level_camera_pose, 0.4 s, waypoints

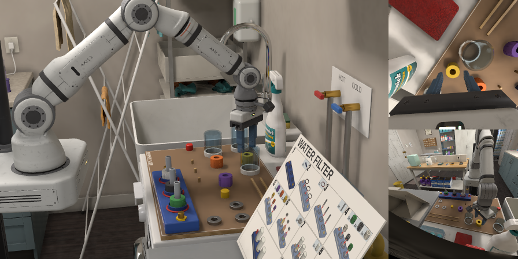R 144 638 1670, 0 100 0, -65 0 -76, 50. Base. Camera 708, -1 33 94, 100 3 0
R536660667500600500435500424050 B500500500

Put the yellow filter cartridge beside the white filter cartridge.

R536667668500600500435500424050
